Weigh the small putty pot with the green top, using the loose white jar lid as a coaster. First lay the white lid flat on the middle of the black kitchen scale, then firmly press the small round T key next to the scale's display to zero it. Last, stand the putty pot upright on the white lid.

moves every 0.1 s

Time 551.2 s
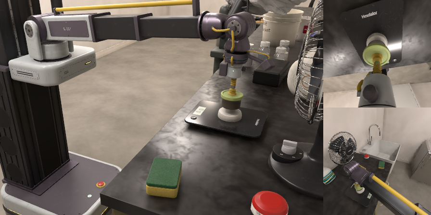C525 R552586458501600500457500410000e532541472

R500512499
R500509499
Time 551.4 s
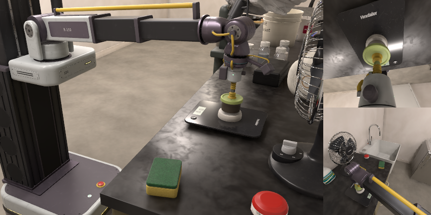C525 R552589457501600500457500410000e532543472

R500505500
R500502500500500500530
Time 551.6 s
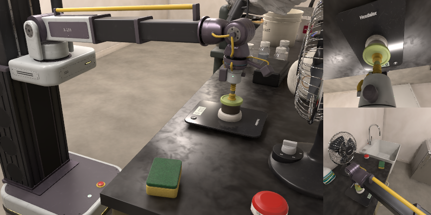C525 R552590457501600500457500410000e532544472

hold
hold
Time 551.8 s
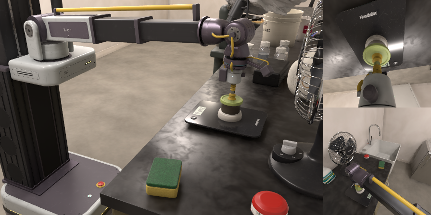C525 R552590457501600500457500410040e532544472

R500501500
hold
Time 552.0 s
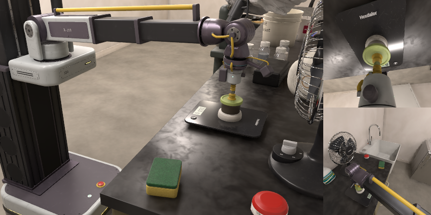C525 R552590457501600500457500410040e532544472

hold
hold
